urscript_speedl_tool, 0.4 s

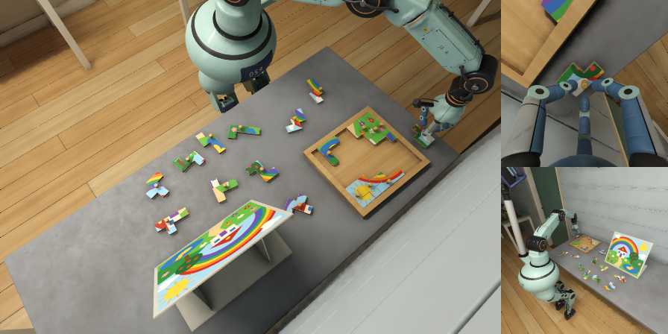R 560 887 547, 0 100 0, 62 0 78, 26, tips 0 -21 147, 19 11 146, -18 11 147. Base. Camera 932, -2 91 42, 100 2 0

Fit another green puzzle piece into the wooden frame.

speedl(in_tool([0.001, 0.001, 0.041, 0.00, 0.00, 0.00]), a=5)
rq_move(208)
set_thumb([0.000, 0.000, 0.000])
set_index([0.000, 0.000, 0.000])
set_middle([0.000, 0.000, 0.000])
set_base([0.000, 0.000, 0.000])
